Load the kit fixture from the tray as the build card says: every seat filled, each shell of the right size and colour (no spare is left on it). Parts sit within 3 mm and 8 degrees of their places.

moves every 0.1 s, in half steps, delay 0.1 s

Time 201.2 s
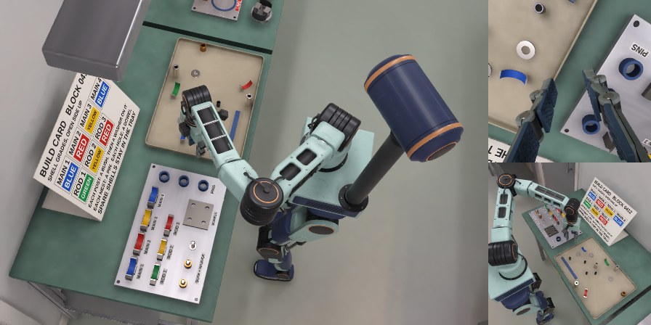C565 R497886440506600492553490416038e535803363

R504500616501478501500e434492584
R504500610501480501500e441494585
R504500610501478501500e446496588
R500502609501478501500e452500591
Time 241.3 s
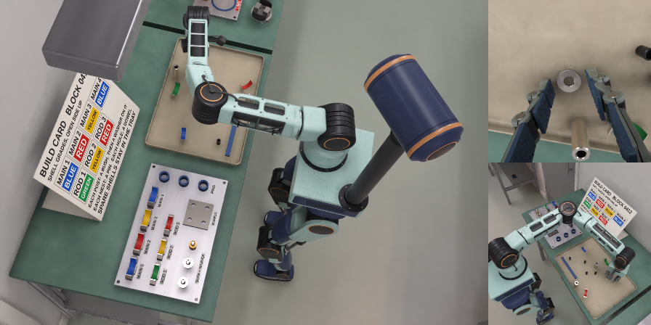C565 R494906523502600492528491404045e504820438

R497512500
hold
R499506499500500500500
hold
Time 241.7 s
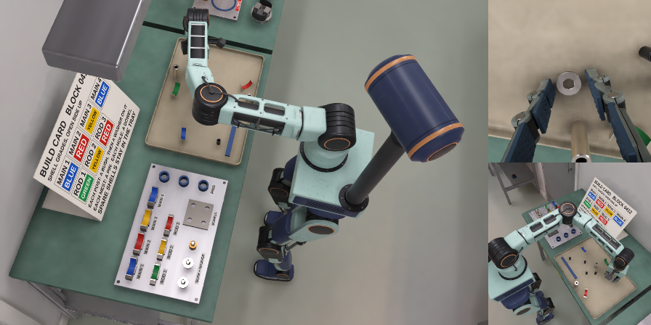C565 R494908523502600492528492404045e504821438

hold
R500506500500500500490
R500506500500500500490
R499506499500500500490
R500506500500500500490
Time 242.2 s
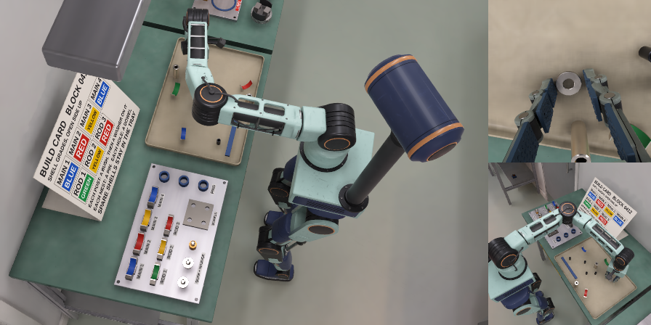C565 R494908523502600492528492404036e504821438

R500506500500500500490
R500506500500500500490
R500506500500500500490
R500506500500500500490
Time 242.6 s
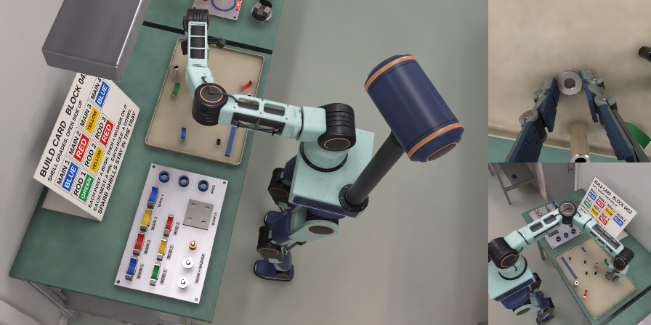C565 R494908523502600492528492404032e504821438

R499500501
R497490500
R499476499
R501462499
R501458499
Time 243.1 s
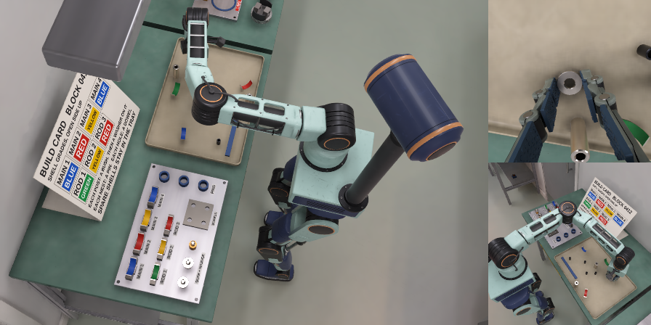C565 R494906523502600492528492404032e504819438

R501466499
R500478497
hold
hold
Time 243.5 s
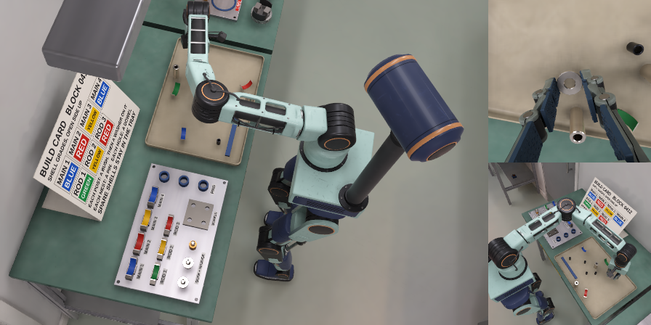C565 R494898522502600492528492404032e504815437

hold
hold
R500486503e500502500
R499470501
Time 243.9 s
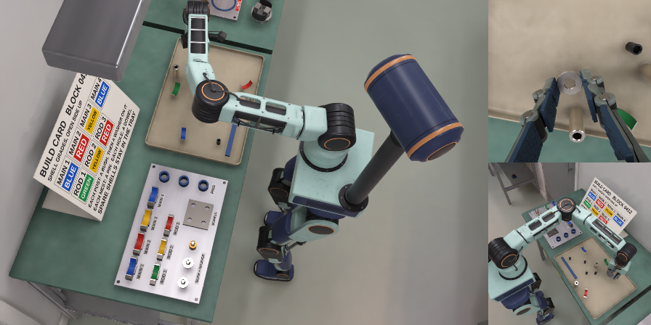C565 R494898522502600492528492404032e504815437

R499458493
R499456484
R501466460
R502480436
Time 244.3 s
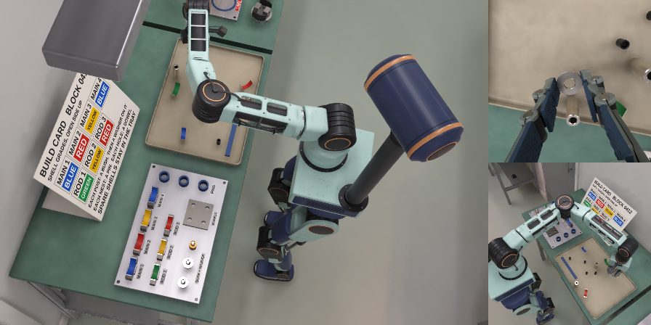C565 R494889520502600492528492404032e505811435

R501490415e503492417
R502496404e507496407
R502502393e514494400
R503502388e521494399
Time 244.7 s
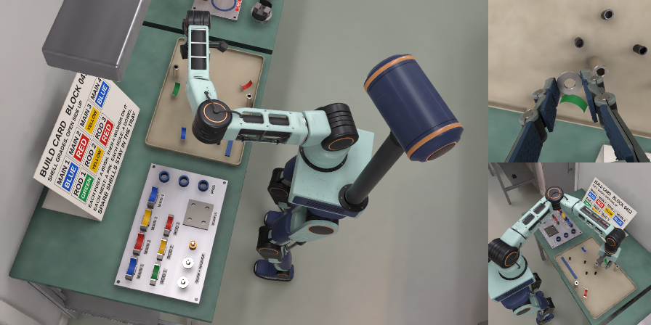C565 R494887501502600493528493404032e506809418

R505504393e526498406
R503506394e533498404
R505506393e540498406
R506502386e548498403
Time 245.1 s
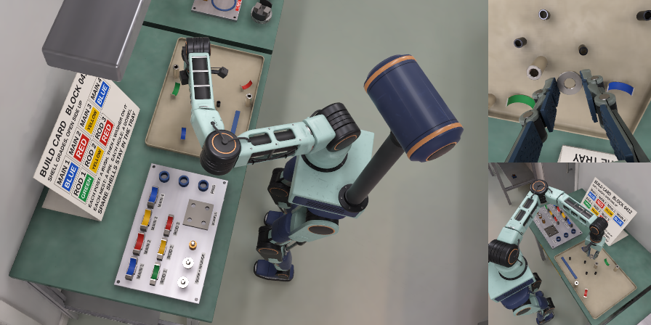C565 R495888477502600493528493404032e511808395

R505498387e555496408
R502498387e562498409
R502498390e565500418
R500496391e568500426
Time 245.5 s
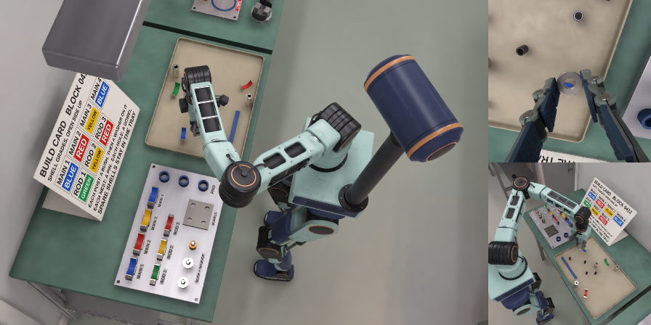C565 R496888453502600493528493404032e524807374

R500498391e572502430
R500500394e572502439
R500500400e570502446
R499500398e570506452
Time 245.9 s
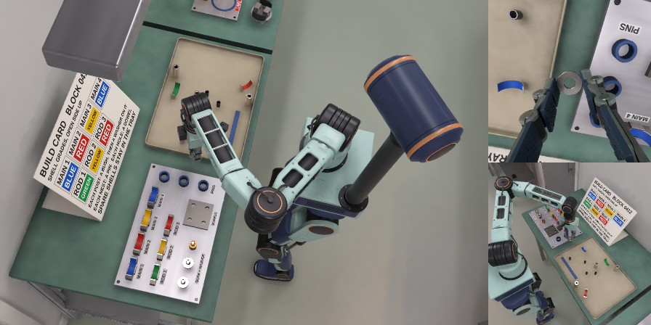C565 R496888430502600493528492404032e540808358

R500500397e571508456
R502500393e574502462
R500502385e577502464
R499504381e570508471
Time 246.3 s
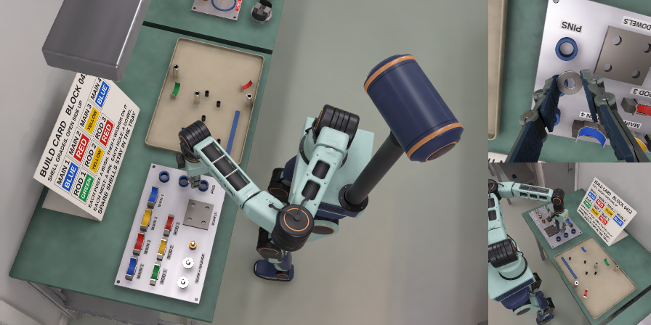C565 R496888407502600493528492404032e556810347

R500504385e564510477
R502500387e558506483
R503498391e551504487
R503496397e545504489
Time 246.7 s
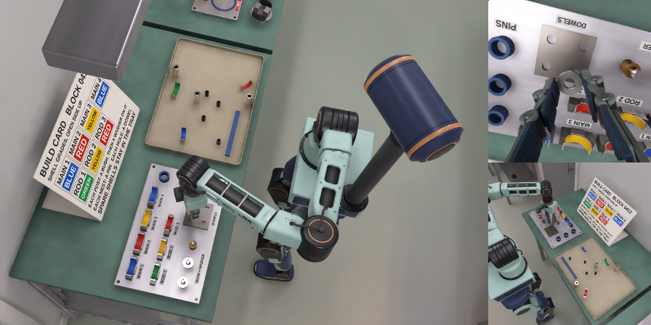C565 R496888382503600493528493404032e571812342

R503498408e533504493
R501500424e526506495
R499506450497500500500
R502512473
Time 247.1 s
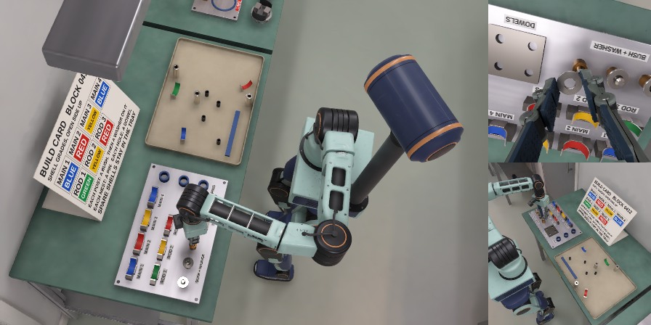C565 R496888363503600493528492404032e579813340

R500514492
R500514497
R500510500
R501506501
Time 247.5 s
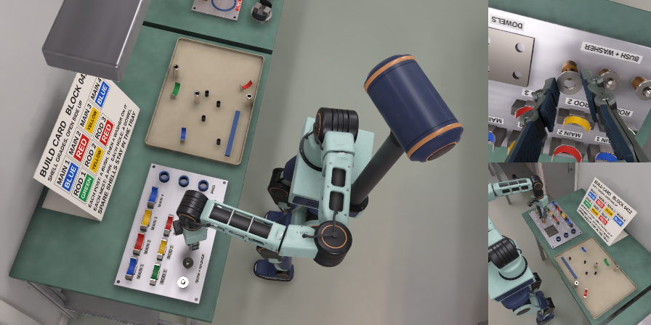C565 R496891361503600492528491404032e580814339

hold
hold
hold
R501510499
R504518499
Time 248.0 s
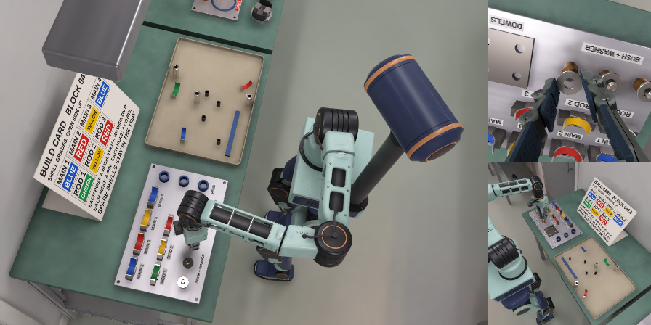C565 R497891361503600492528491404032e580814339

R504518499
R503512500
R500512500
R500514500
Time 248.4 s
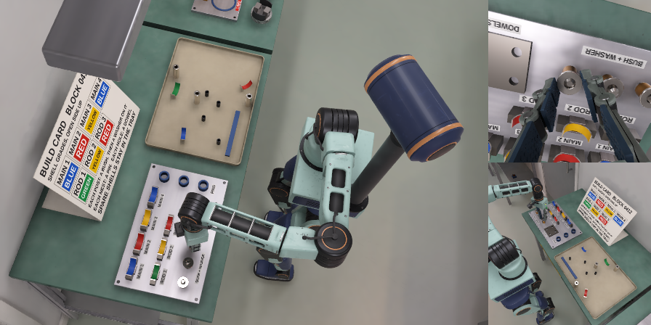C565 R497895361503600492528491404032e581816339

R500512500
R501510499
hold
hold
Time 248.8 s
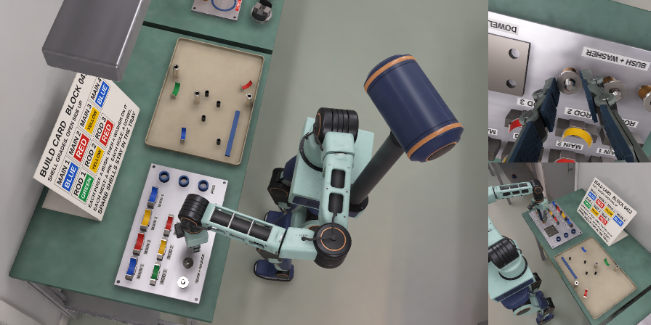C565 R497897361502600492528491404032e581817339

R500504500500500500514
R500504500500500500513
hold
hold
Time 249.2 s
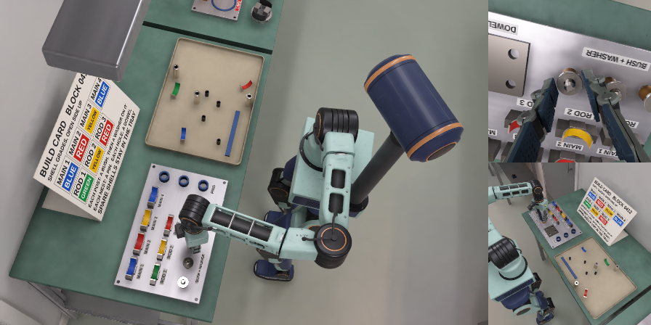C565 R498898361502600492528492404041e581817339

hold
hold
R501486499
R503470500e501488501
R501454507e500480503
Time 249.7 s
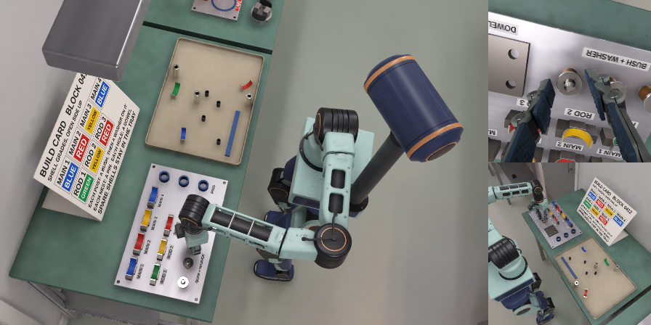C565 R498897361502600492528492404045e581817339

R497450517e493478504
R498460541500502500500
R498476566501504499500
R497490589501504499500e462488509
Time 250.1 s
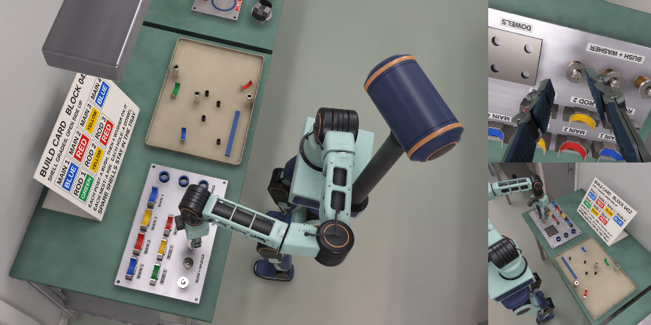C565 R497887365502600492527491404045e581812340

R498498602500504500500e455494511
R500500609500504500500e449492513
R498496610500504500500e437494519
R495496613501504499500
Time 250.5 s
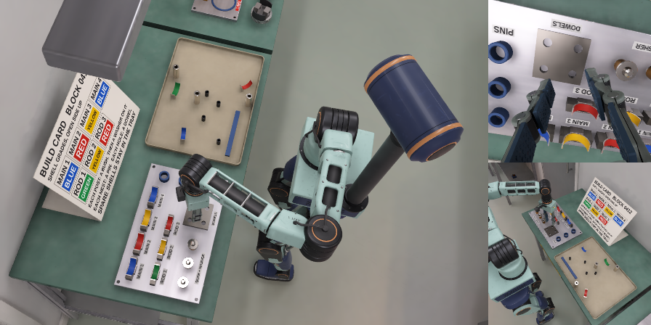C565 R497886386502600491524491403045e571810342

R497498615503504500500
R497502617503506500500e422496534
R495504613e419500540
R498502613501504499500e419498545
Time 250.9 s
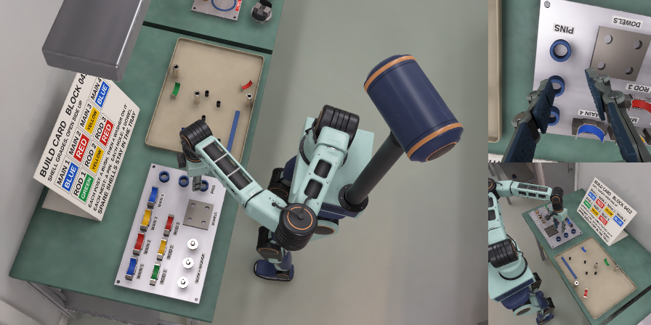C565 R497885411502600491521491403045e555807348

R501500616501504501500e420496552
R501502619501504501500e418496562
R502506617501504501500e418498571
R501502616501506499500e421498579
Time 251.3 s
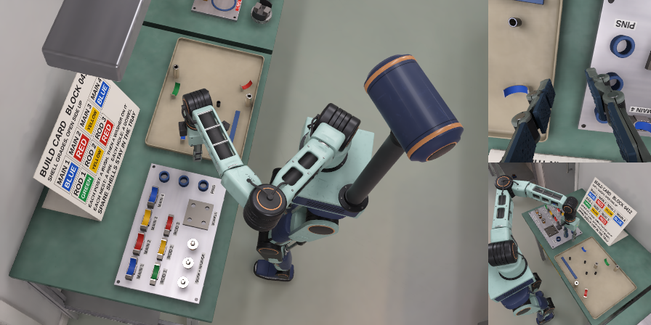C565 R497886436502600491518491402045e537806361

R500498617503506500500e427498585
R500498617503504500500e434500587
R500500615501504501500e439502592
R498500613501504501500e446502594
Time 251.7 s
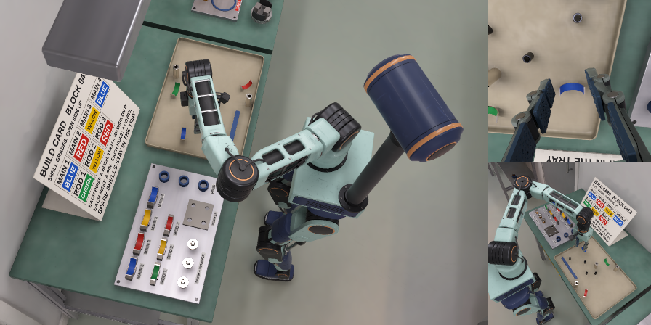C565 R497886462502600491515491401045e520806379

R497498609501504501500e455504594
R498498599503504500500
R500502581503504500500
R501504555
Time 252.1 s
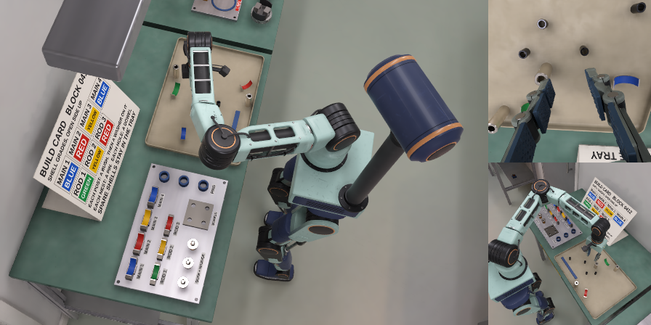C565 R496886485501600491512491401045e510806400

R500510531
R498516513
R497520503
R497514497
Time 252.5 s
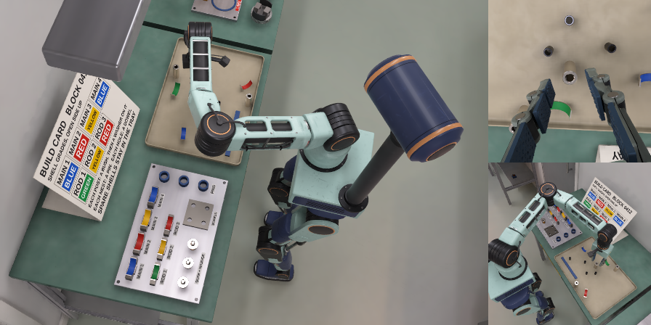C565 R496888493501600492511491401045e508807408

hold
hold
hold
R500512500500500500491
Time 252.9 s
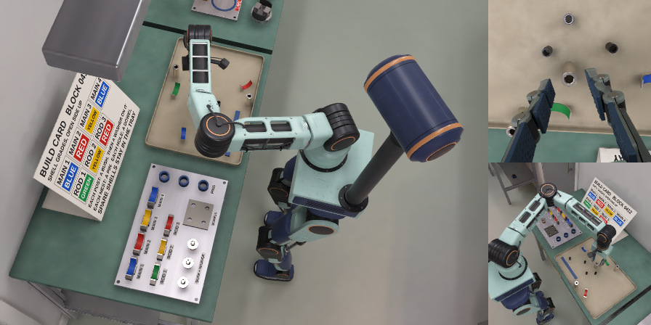C565 R496890493501600492511492401045e508808408

R500524500e496518504
R500528503
R500526503
R499520501
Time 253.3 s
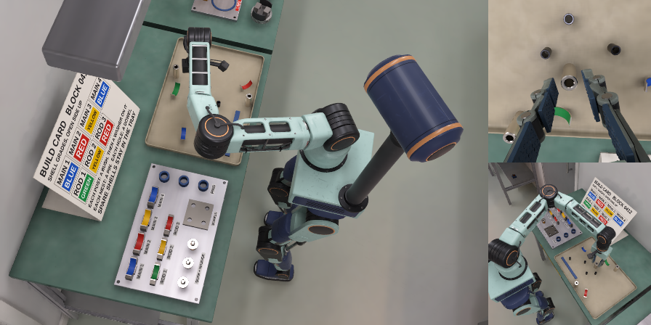C565 R496894493501600492511492401036e507811408

R499516501
R499512501
R499510499
hold
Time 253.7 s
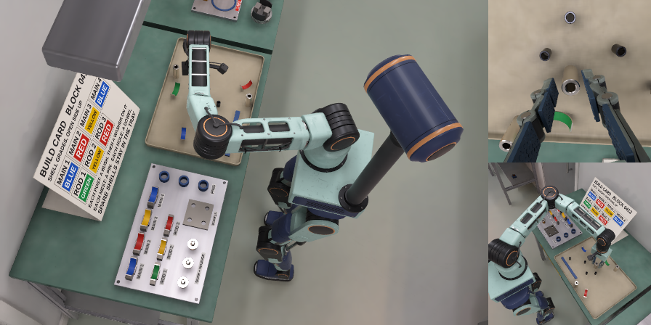C565 R496898494501600492511492401036e506812409

hold
hold
R500500500500500500464
hold
hold
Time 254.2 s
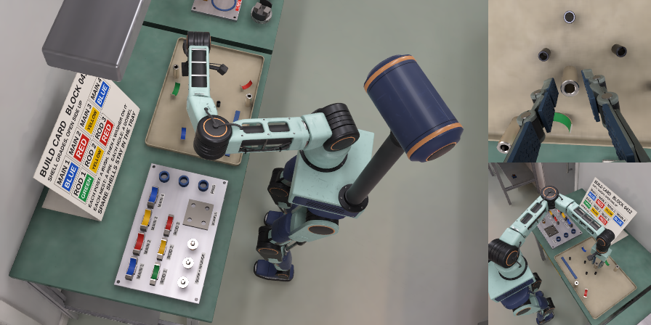C565 R496898493501600492511492401036e506813408

hold
hold
hold
R500494500
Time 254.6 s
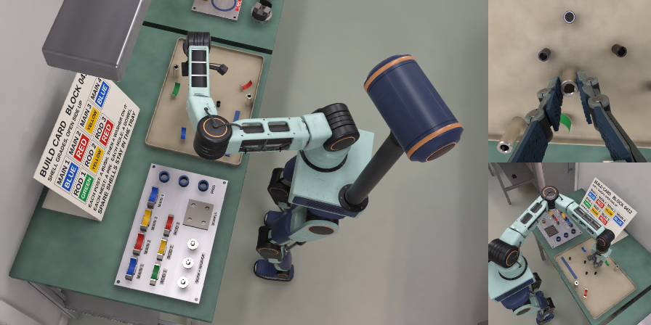C565 R496898493501600492511492401021e506813408

R500484500
R503470500
R503458500e503484500
R501456501
